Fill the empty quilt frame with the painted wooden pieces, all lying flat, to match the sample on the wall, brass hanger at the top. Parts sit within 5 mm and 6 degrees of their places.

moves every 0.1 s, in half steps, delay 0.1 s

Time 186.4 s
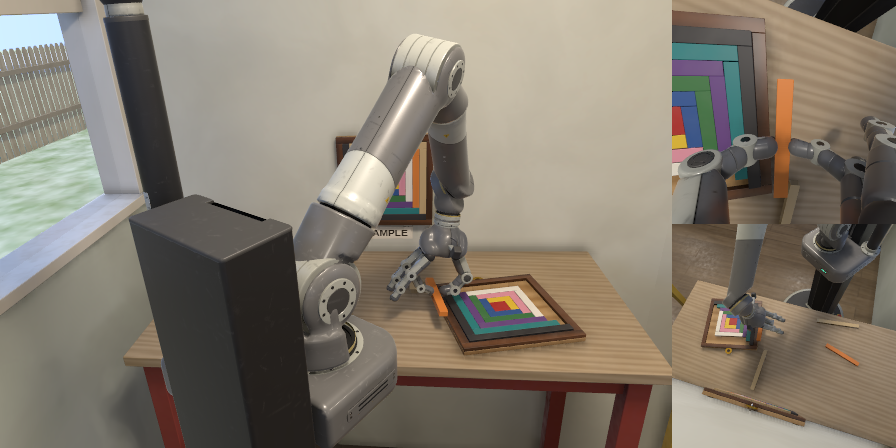C524 R553667514485598485401484496012t500480658i530605671m500515660r470605671e536530460

R620500504498496499500
R619500506498496499500
R619502506
R618504505501498498500
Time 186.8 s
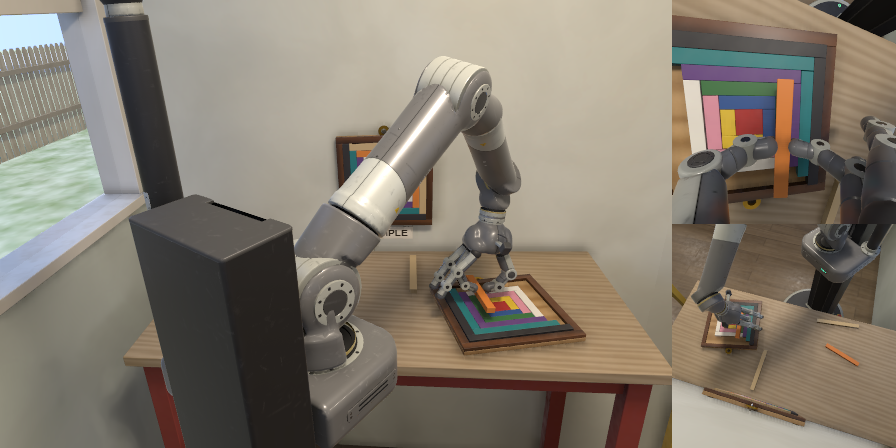C524 R580667515485598484402484493012t500480658i530605671m500515660r470605671e546539460

R611506503501496498500
R595510502
R575512503501498496500
R551510503
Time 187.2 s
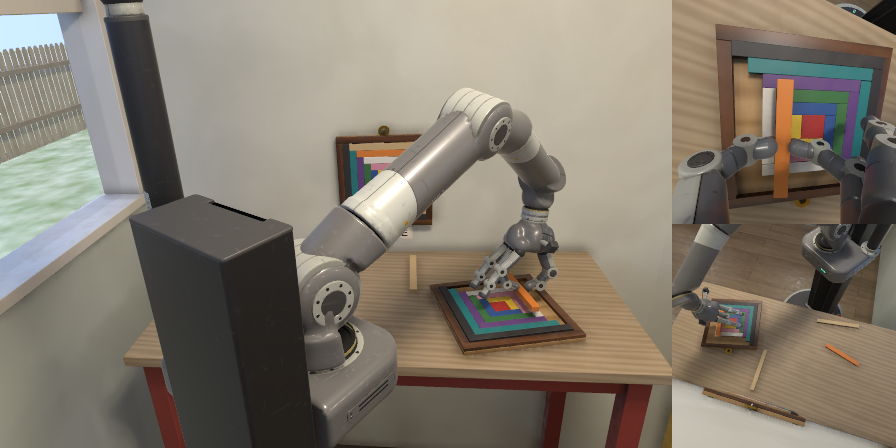C524 R606668515485598484402484491012t500480658i530605671m500515660r470605671e557556462

R530506501501498498500
R514504500
hold
hold
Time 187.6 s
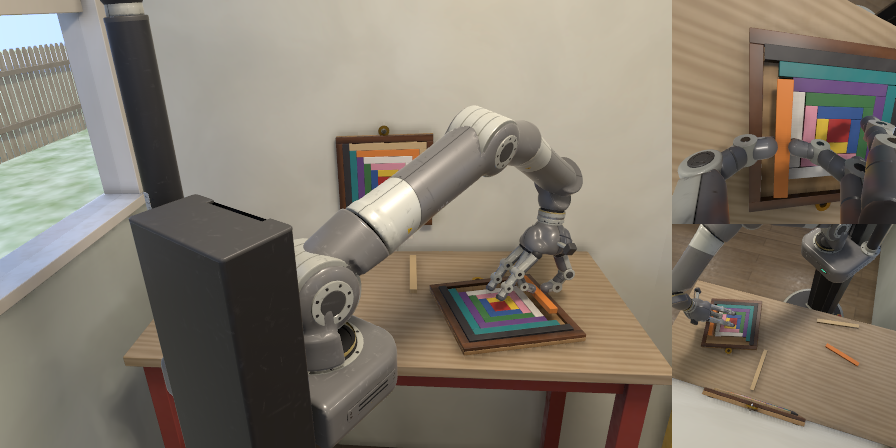C524 R612670515486598484402484489012t500480658i530605671m500515660r470605671e559560463

hold
R498508499
R499520497
R499526497
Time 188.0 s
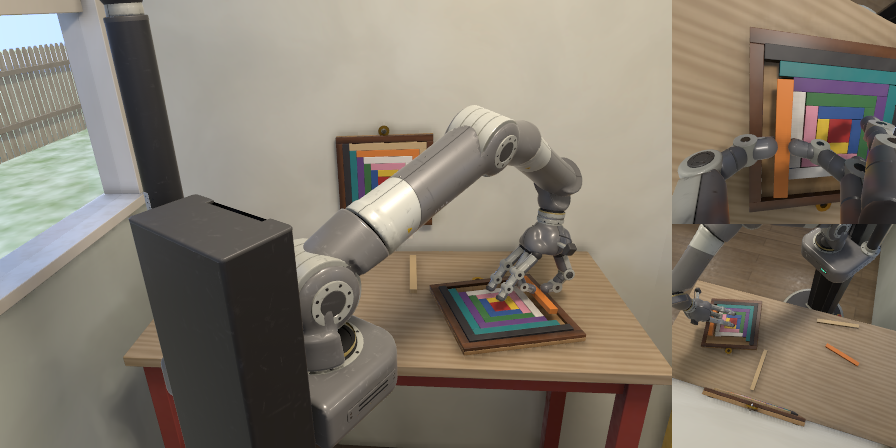C524 R612670515487598484402485489012t500480658i530605671m500515660r470605671e559559463

R499522497
R493512493498502499500
R490504490
R493500493501500498500
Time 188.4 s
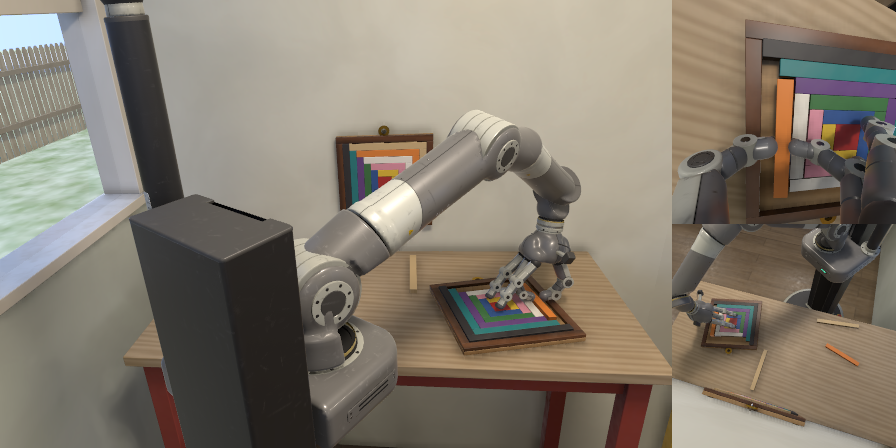C524 R611675514487598483402485490012t500480658i530605671m500515660r470605671e559561463

R495500497
hold
hold
Rt500502499m500499499
Rt500501500m500501500
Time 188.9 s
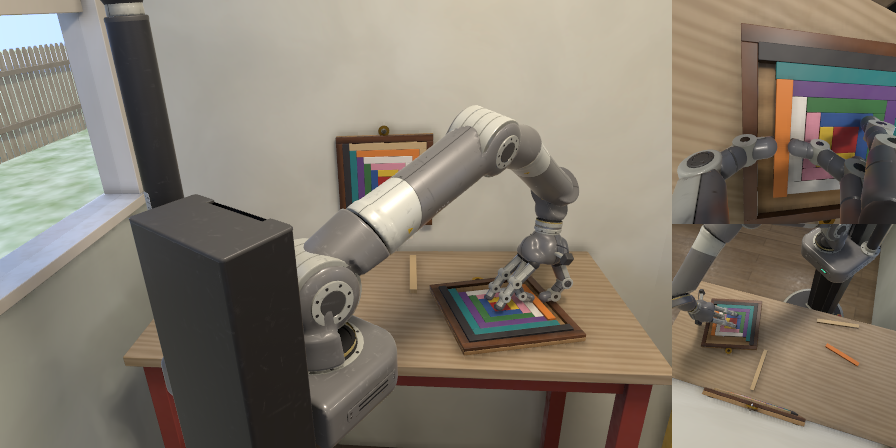C524 R610675514488598484401486490012t500479658i530605671m500515660r470605671e559559462

Rt500498500m500502500
Rt500497500m500504500
Rt500496500m500504500
hold
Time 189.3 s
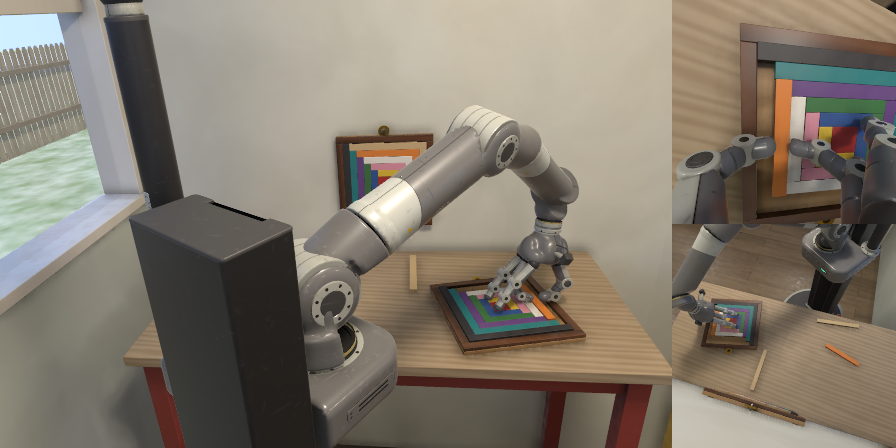C524 R610675513487598484402486490017t500477658i530605671m500517660r470605671e559559462

Rt500499499i500509494m500503500r500509494
Ri500514491r500513491
R500492500t500501500i500514490r500513491
R500480500i500510492r500509493
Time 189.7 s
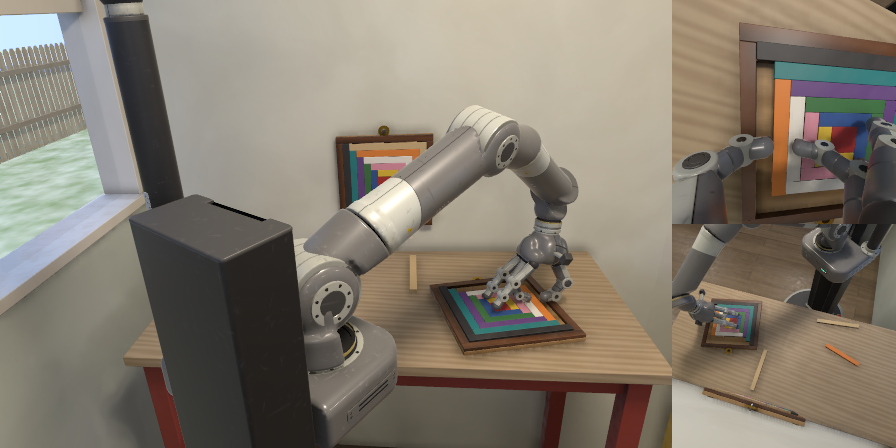C524 R610675514487598484402486490021t500476658i530613666m500520660r470612666e559559462

R494472501500502500500r500507495
R483470500500508500500i500505496r500505496
R459476504500518500500i500505496r500504497
R433482506500530500500i500504496
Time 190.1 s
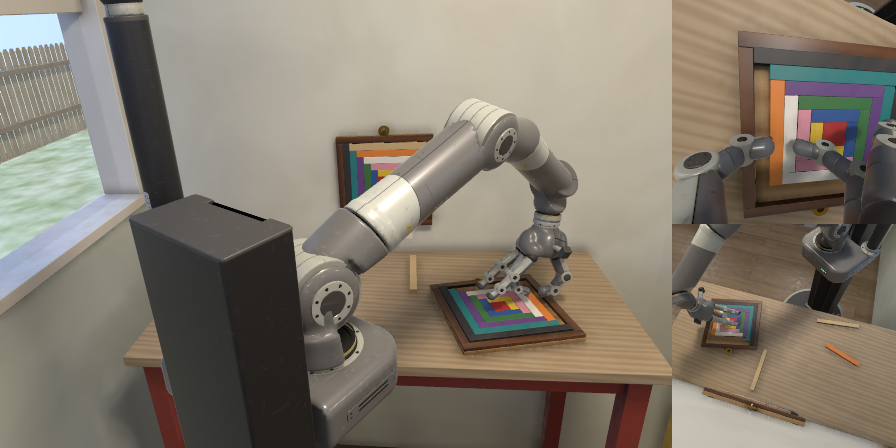C524 R608670514487598484401486493021t500476658i530621661m500521660r470623659e557555461

R410492509500538500500e461446500
R394496510500540500500i500503497
R387498510500540500500
R382498510500540500500
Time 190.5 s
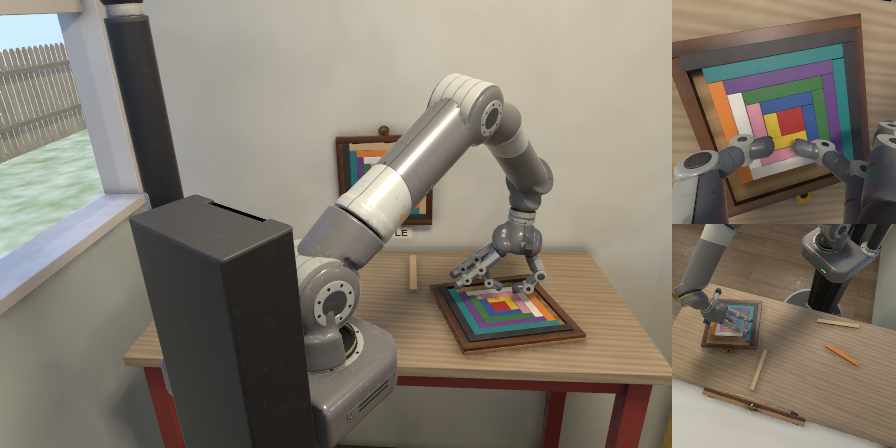C524 R587668516484598489404487523021t500476658i530622660m500521660r470625657e547540461

R382500510500540500500
R384500511500542500500
R384498511499542502500
R382498510499540502500
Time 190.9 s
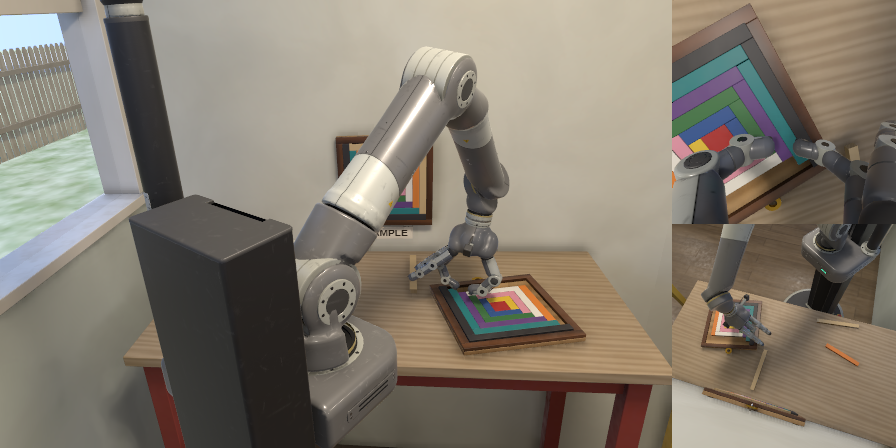C524 R564668519483598494413488549021t500476658i530622659m500521660r470625657e538532461

R382500510500540500500
R382500510500540500500
R384498511500540500500
R384498511500540500500
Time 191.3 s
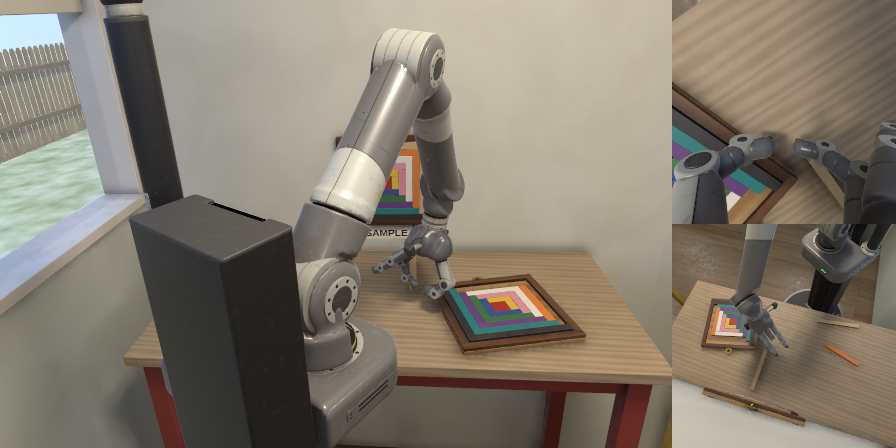C524 R535668522482598500436488576021t500476658i530622659m500521660r470625657e522523463

R382500510499540502500
R382500510499542502500
R385498509500542500500
R385498509500540500500
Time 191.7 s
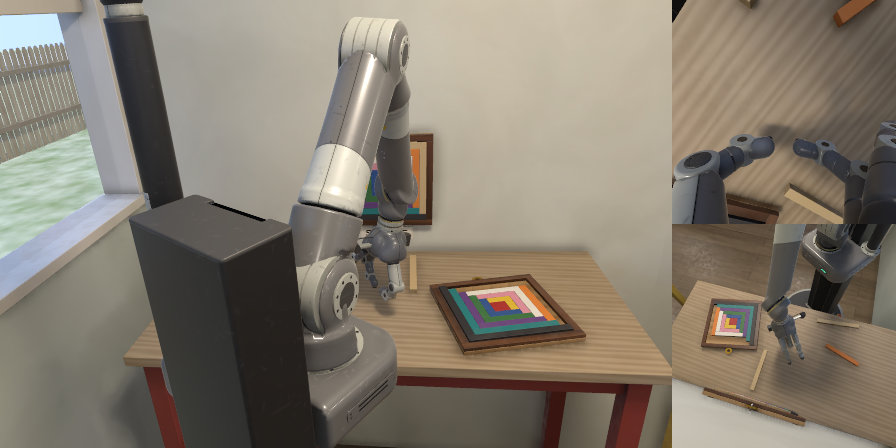C524 R512668524483598504459489591021t500476658i530622659m500521660r470625657e512520464

R384500511500540500500
R384500511499540502500
R382498510499540502500e413494507
R385498509498540499500e409496506
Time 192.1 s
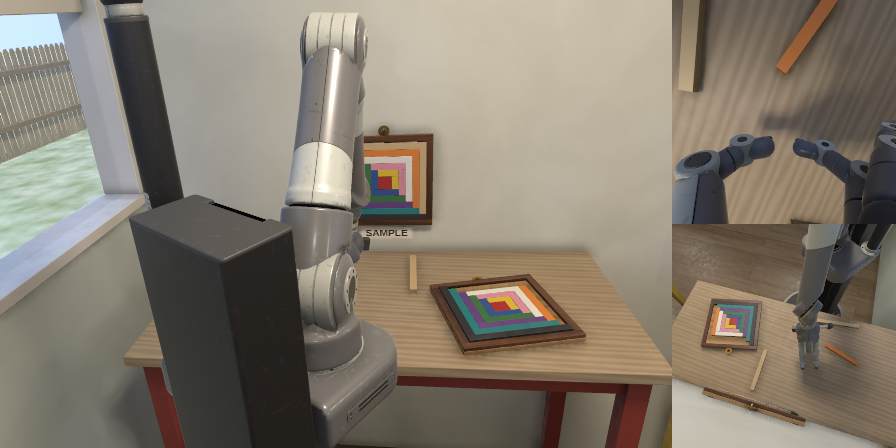C524 R484668527485598509493490599021t500476658i530623659m500521660r470625657e491517467

R387502510498538499500e413500504
R391508511500538500500e420508504
R400514509500538500500e429512505
R413520507500534500500
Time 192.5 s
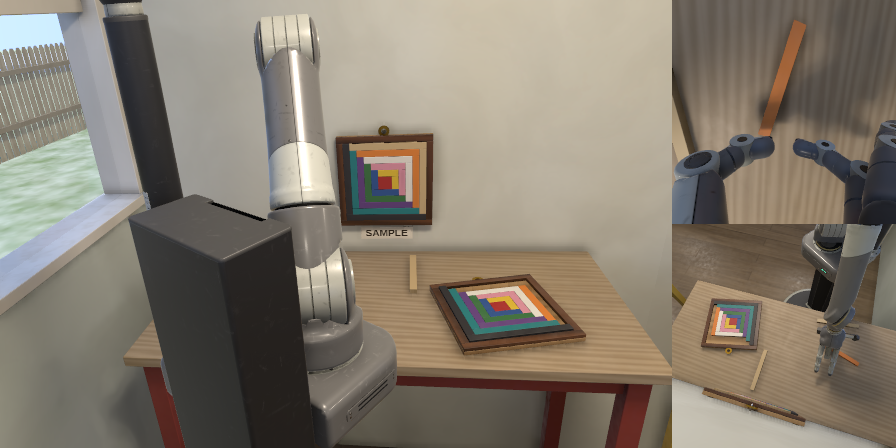C524 R462668530488599511519491598021t500476658i530623659m500521660r470625657e477517468

R433524506500528500500
R456518504502520501500
R477510501502510501500
R492504502
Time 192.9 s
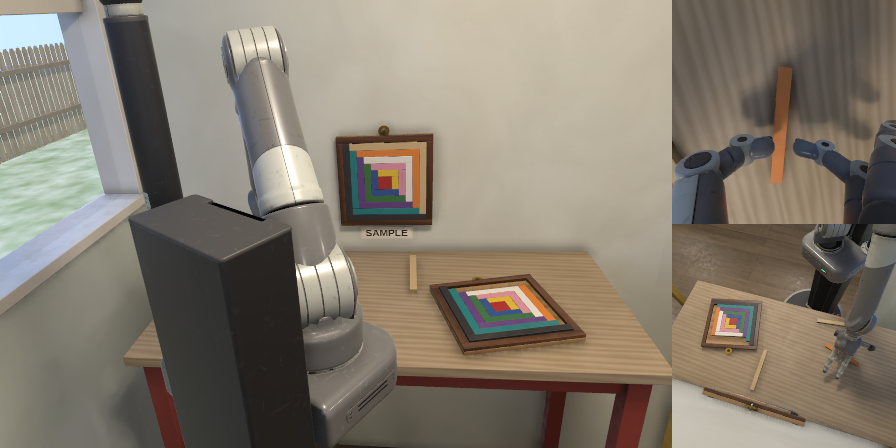C524 R447673531491599513540492591021t500476658i530623659m500521660r470625657e464521470

hold
R500500500500500500500
hold
hold
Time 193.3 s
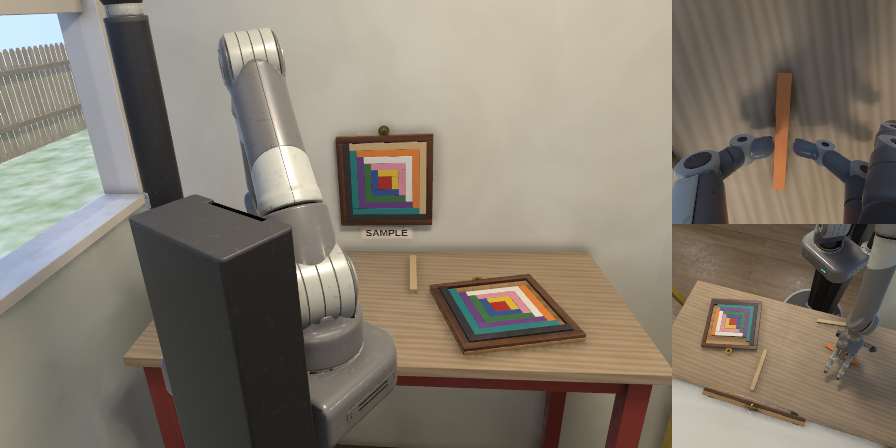C524 R446673531491599514542491591021t500476658i530623659m500521660r470625657e463522470

R501516498
R501532498
R500530500
R497518501
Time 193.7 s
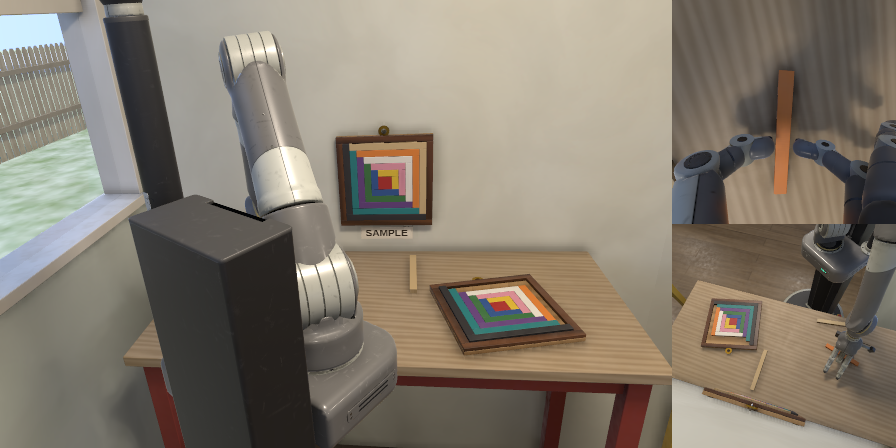C524 R446677531491599513542491590021t500476658i530623659m500521660r470625657e462524472

R498508499
hold
hold
Rt500504500i500502498m500496500
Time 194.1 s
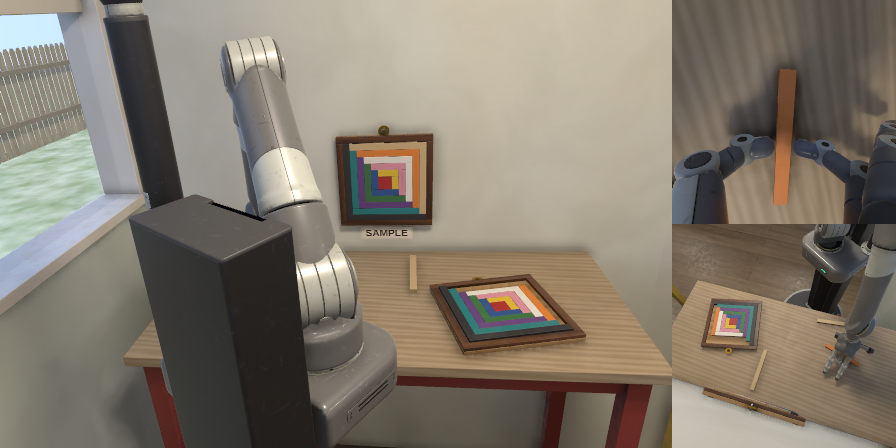C524 R445679531491599514542491591021t500476658i530623659m500521660r470625657e462525474

Rt500505500m500495500
Rt500505500
Rt500504500m500495500
Rt500499500m500499500
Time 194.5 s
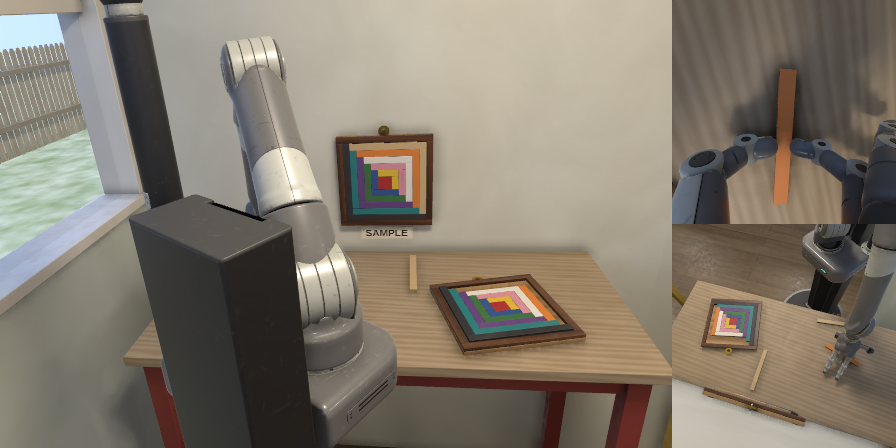C524 R445679531491599514542491591013t500481658i530622660m500517660r470625657e462525474

Rt500500498i500501499m500497498r500497502
R500500500i500498502m500496497r500493506
R500492500t500502499i500496503m500496498r500493506
R500484500i500496503r500492506
R500476500i500497503r500492506
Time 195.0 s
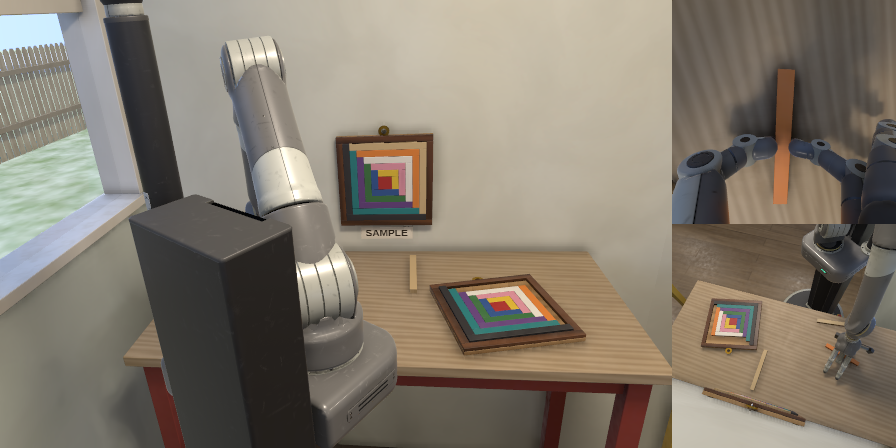C524 R445679531491599514542491591012t500480657i530618663m500516659r470619662e462525474

R501470498r500492505
R504470498t500503499i500501499r500493505
R510470500i500498501r500494504
R530472501499496502500i500496502
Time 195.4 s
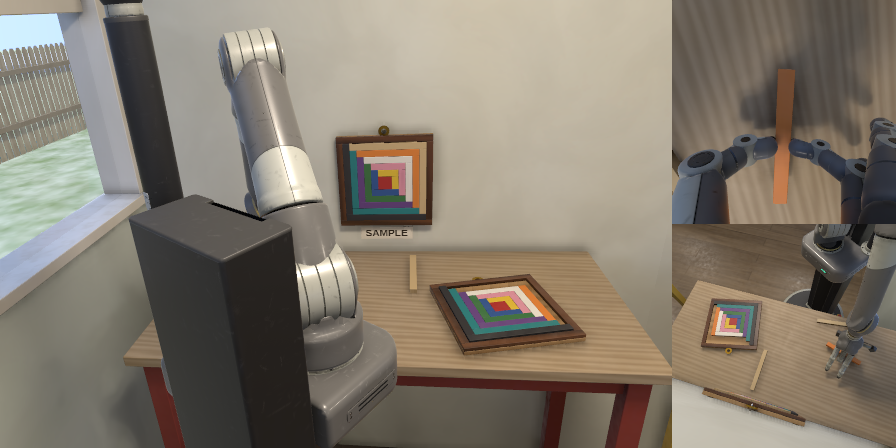C524 R446673531491599514542491590012t500480658i530614666m500516660r470610668e463521469

R553474504499492502500i500496503
R582482505498490499500i500495503
R600488505498490499500
R610496505499490502500
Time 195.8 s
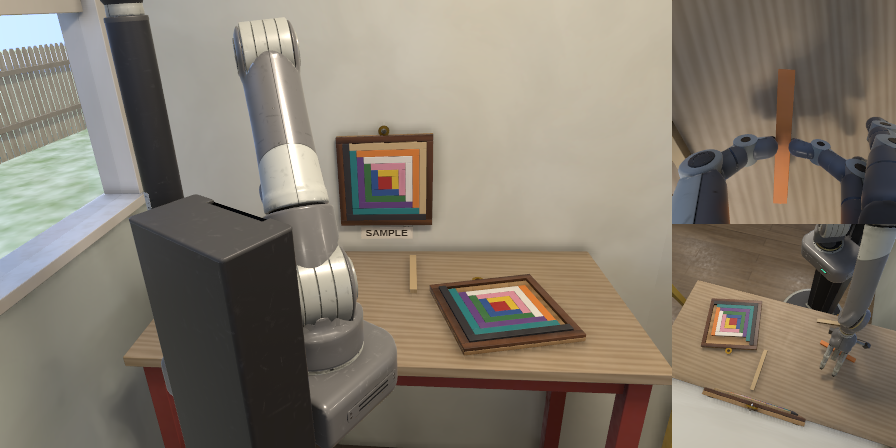C524 R457667532490599513537491593012t500480658i530610669m500516660r470606671e471518467

R616500504499488502500i500498501r500499500
R619500503500488500500
R618500505498488499500
R615500505498488499500
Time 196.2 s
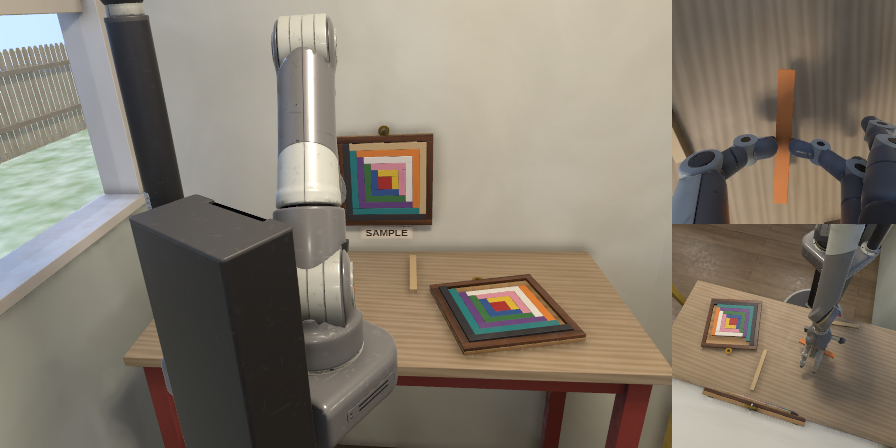C524 R482667532489599512529492595012t500480658i530606671m500516660r470605671e488517468

R616500506498490499500
R616500504498490499500
R615498505500488500500
R615500505500488500500
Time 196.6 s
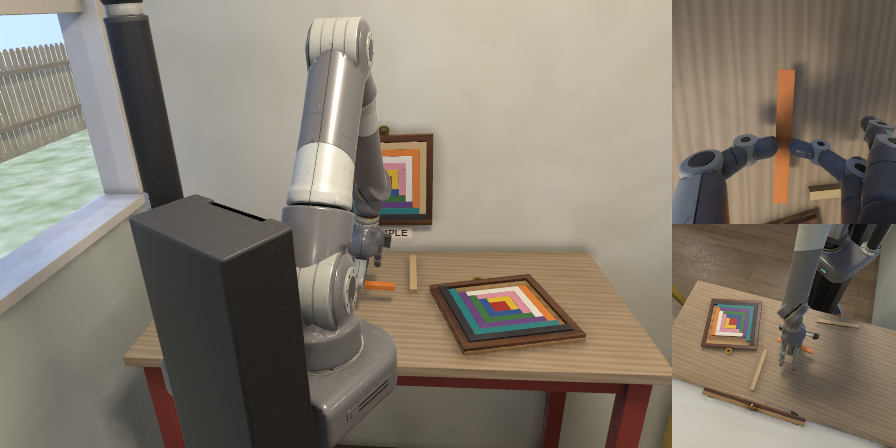C524 R508667533488599509520493598012t500480658i530606671m500516660r470605671e502520469

R618500505498488499500e553522507
R616500506498488499500e553524507
R615500505500490500500e557526505
R616500504500490500500e555530504
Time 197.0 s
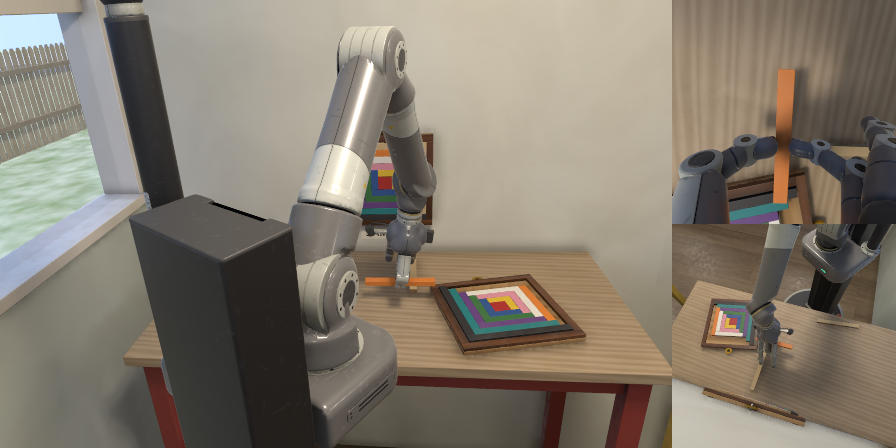C524 R533667534487599507510494599012t500480658i530606671m500516660r470605671e515524469

R618500505501488498500e554534505
R615500505501488498500
R613500504498488499500
R613502504498488499500
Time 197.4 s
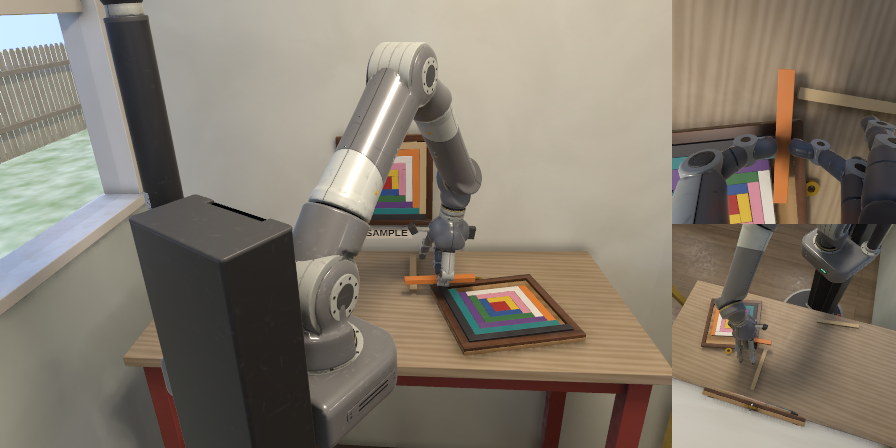C524 R559667534486599506501494600012t500480658i530606671m500516660r470605671e527531470

R608506505500490500500
R594510504501490498500
R574512502501492498500
R549508502501494498500
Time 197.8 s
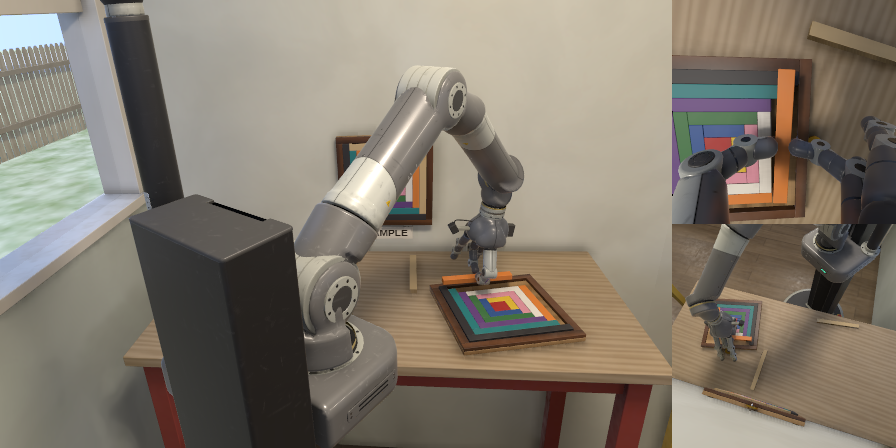C524 R582668535486599504492495600012t500480658i530606671m500516660r470605671e539542471

R529506503
R513502502
hold
R498500499
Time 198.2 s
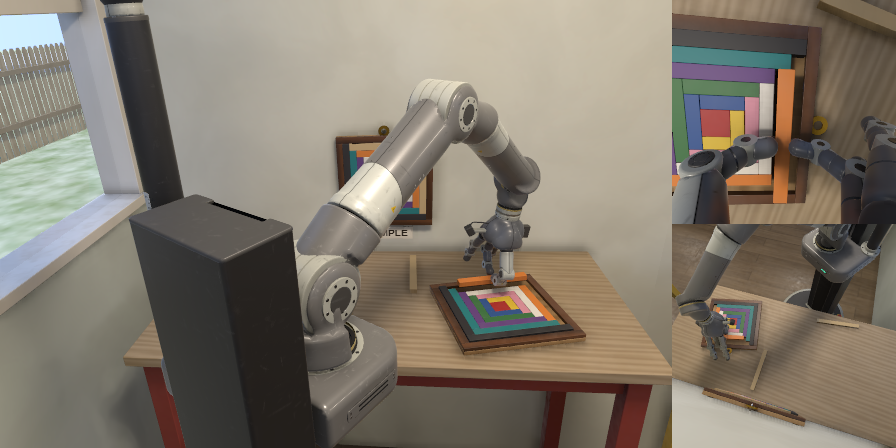C524 R590670535486599504490494599012t500480658i530606671m500516660r470605671e543547472

R498500499500498500500
hold
hold
R499510502
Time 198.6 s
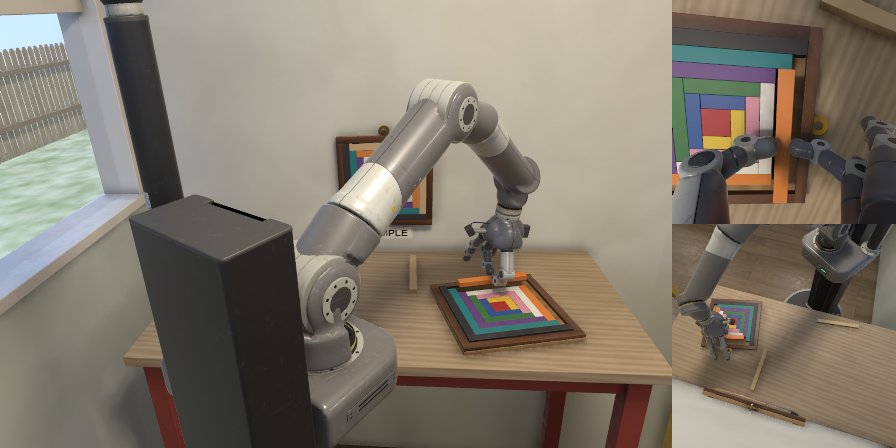C524 R590670535486599504489494599012t500480658i530606671m500516660r470605671e543547471

R499518502499502502500
R499522502
R498520499
R495512494500500500500
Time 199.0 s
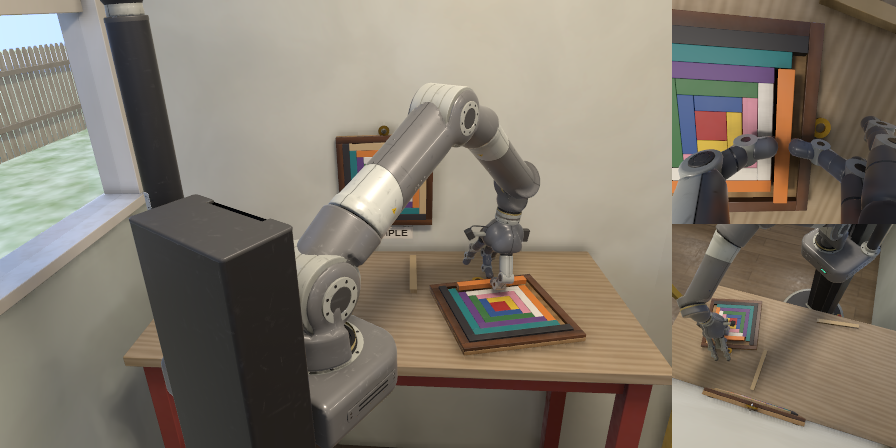C524 R590674535485599504490495599012t500480658i530606671m500516660r470605671e544550473

R495504489
R497498491
hold
hold
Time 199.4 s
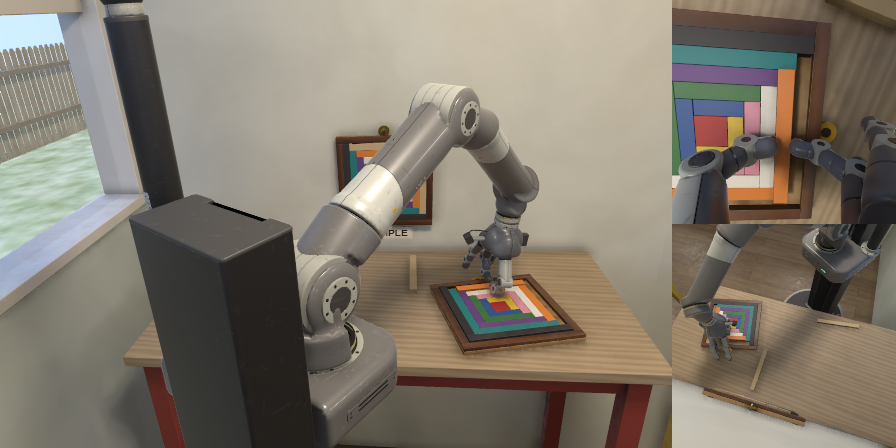C524 R589675534485599504490495599012t500481658i530606671m500516660r470605671e544549472

hold
Rt500501499m500498499
Rt500499500m500499500
Rt500498500m500502500
R500500500t500497500m500503500
Rt500496500m500504500
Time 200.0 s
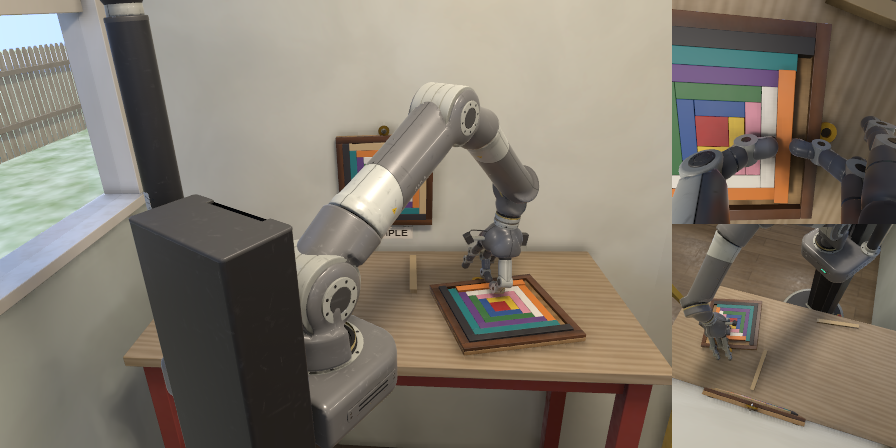C524 R589675534485599503490495599013t500480658i530606671m500517660r470605671e544549472

Ri500508495r500508495
Ri500513491r500513492
Ri500514490r500515490
R500492500i500511492r500510492
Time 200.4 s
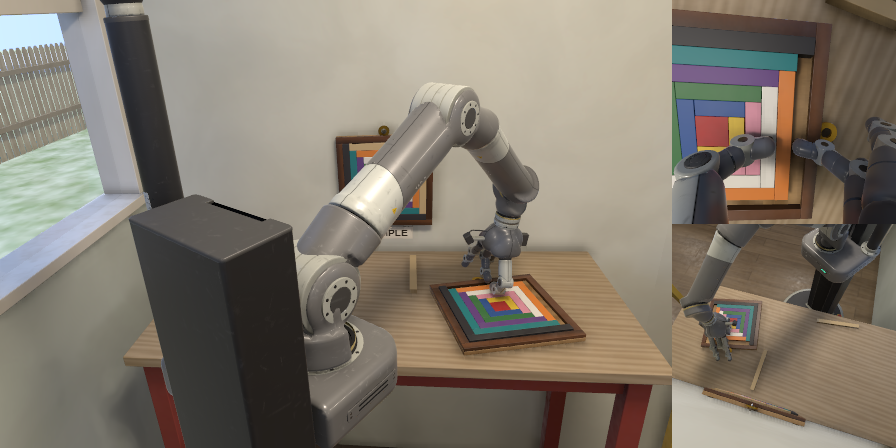C524 R589675534485599503490495599020t500477658i530612667m500521660r470613666e544549472

R500480500i500507494r500506495
R495472504500496500500r500504496
R486470510500486500500i500502498
R468476522502470501500
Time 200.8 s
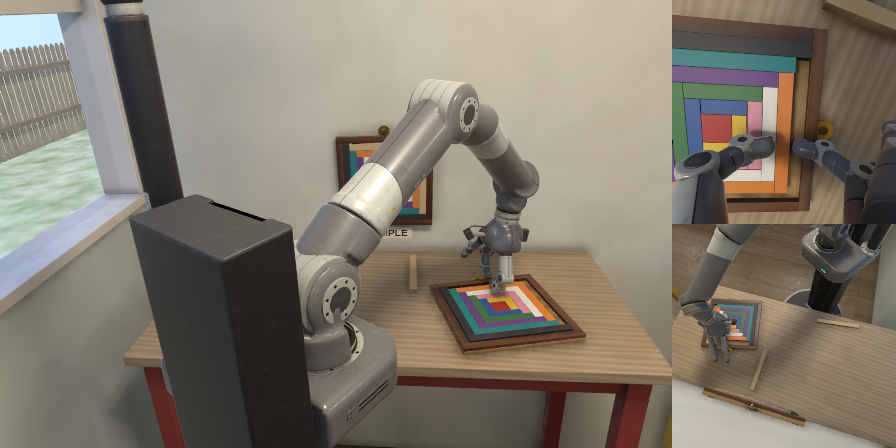C524 R588671534485599503488495599021t500477658i530623658m500521660r470622660e543547471

R449486533503454502500r500504496
R433494546503442502500r500503497
R420498554503436502500
R412500561505434503500
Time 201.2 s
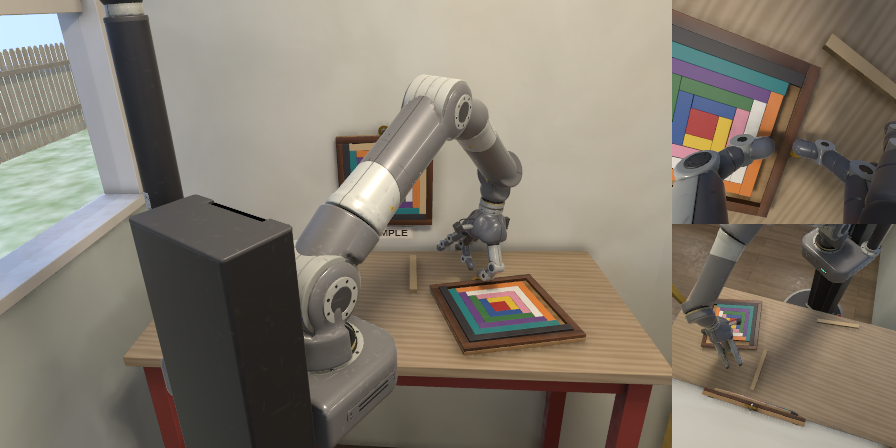C524 R578667541484599501457492590021t500477658i530624657m500521660r470621660e540546473

R411500560505434503500r500503497
R412504559505434503500
R414508560502434504500
R421516555502438504500r500503497
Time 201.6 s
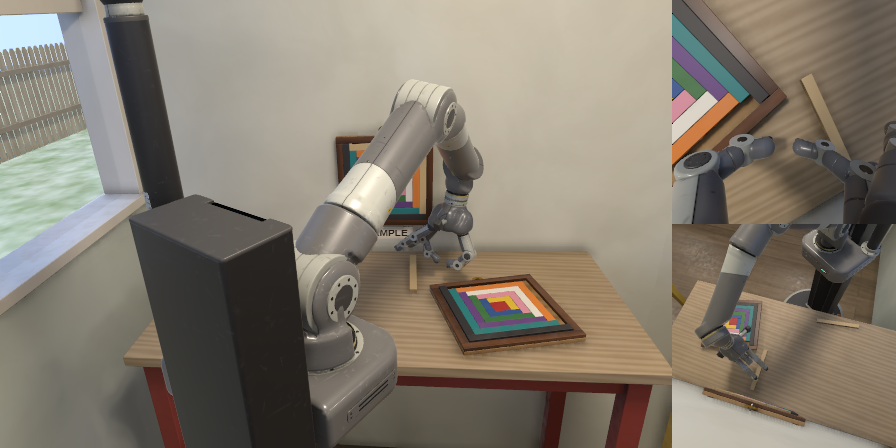C524 R559668554483598495419488557021t500477658i530624657m500521660r470620662e536549480

R436526544502446504500
R454526529502458504500r500503497
R469518520501472503500r500506494
R485510512501486503500
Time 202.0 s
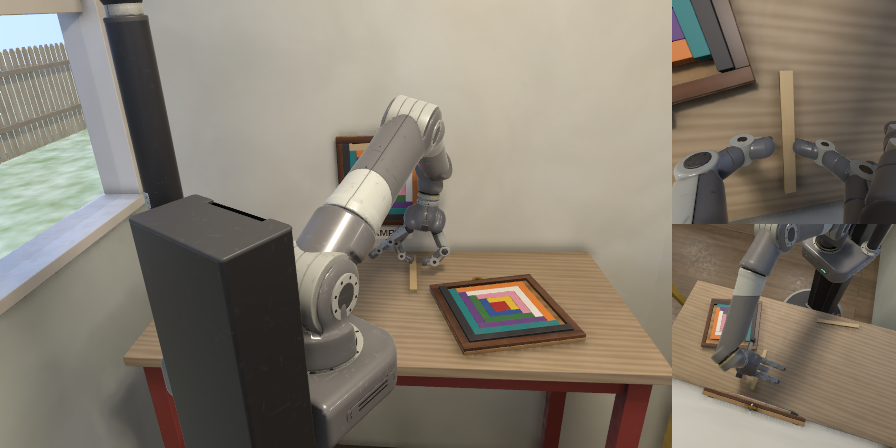C524 R544672564483598489403485519021t500477658i530624657m500521660r470618663e531558488

R495504504
hold
hold
hold
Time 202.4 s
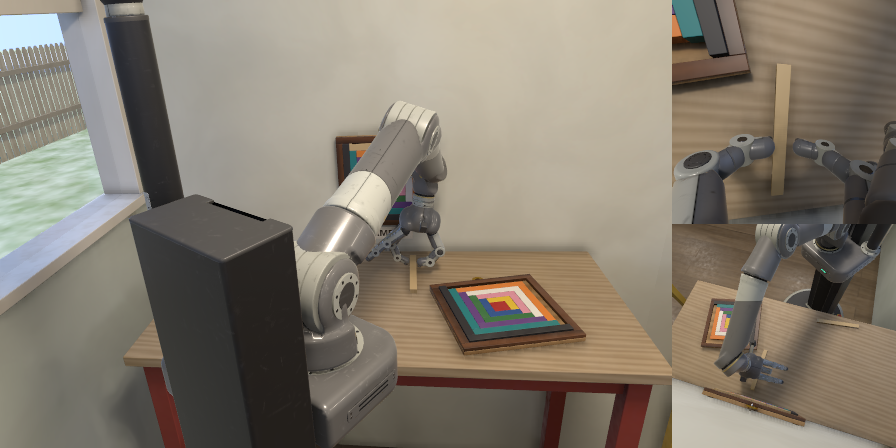C524 R542674566483598488402484512021t500477658i530624657m500521660r470619662e531560490

R500518500
R501532498501500498500
R501532498
R500518500
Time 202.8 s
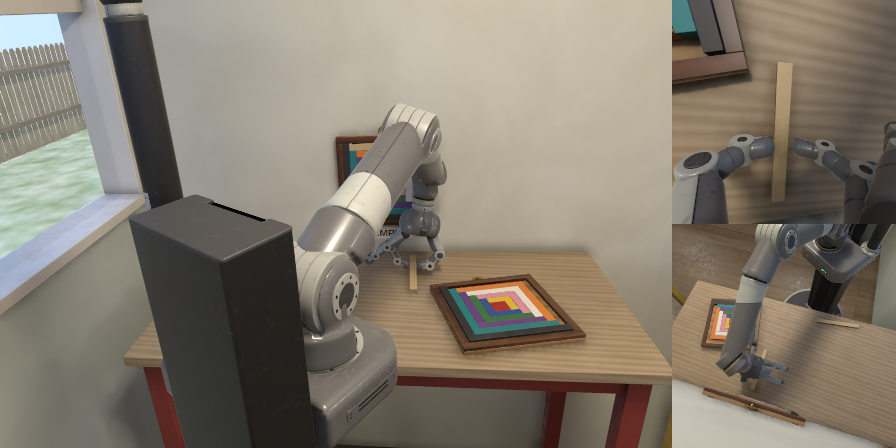C524 R542677566483598488402484512021t500477658i530624657m500521660r470619662e531562490

R500508500
hold
hold
hold
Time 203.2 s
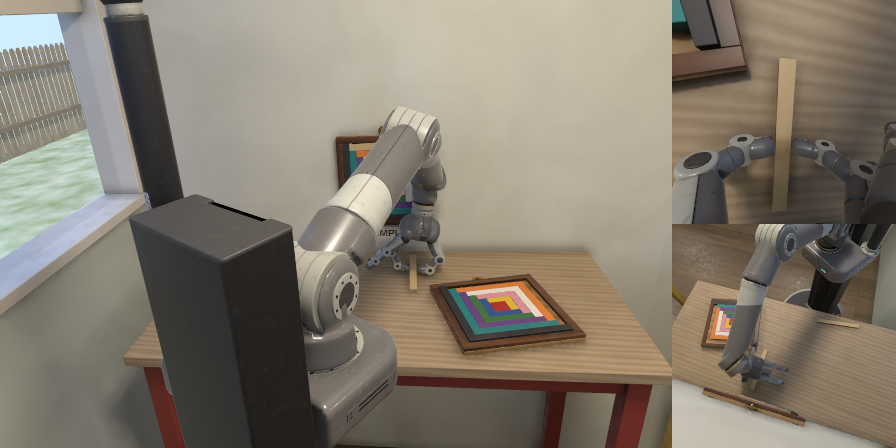C524 R542680566483598489402485512021t500477658i530624657m500521660r470619662e531563491

Rt500504500m500495500
Rt500505500
Rm500495500
Rt500501500
Rt500500499i500498502m500497498r500505496
Ri500493506m500496497r500501499
